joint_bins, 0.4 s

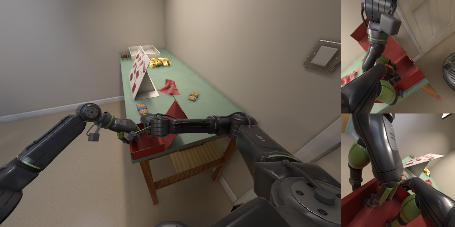R joints 63 37 -77 112 20 -75 73, 537 -92 890, 26 3 -96, 96 8 27, 96, tips 16 -7 123, 21 105 124, 4 105 125, -12 106 122, -28 102 103. L joints 67 21 -65 80 91 -74 -45, 492 -5 895, 0 -1 -100, 10 100 -1, 18, tips 15 -34 123, 21 -67 125, 4 -67 125, -12 -68 121, -28 -65 110. Torso joints 393. Base. Camera 99 -35 1371, 69 -30 -66, -40 -92 0

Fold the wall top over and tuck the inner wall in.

128 128 128 128 128 128 128 255 128 128 128 128 128 128 128 128 128 128 128 128 128 128 128 128 126 128 127 127 129 129 84 128 137 129 128 121 129 128 125 128 128 126 128 128 122 128 128 128 128 128
